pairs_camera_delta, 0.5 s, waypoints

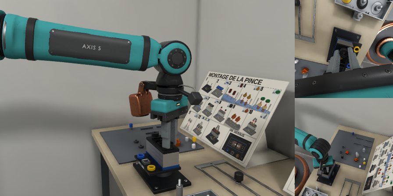R 60 118 647, 0 98 20, -61 16 -77, 21. Camera 364, -1 -98 -19

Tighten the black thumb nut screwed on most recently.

position x=-1 y=+0 z=+0 rotation rx=+0.3 ry=+67.7 rz=+13.5 grip=-21
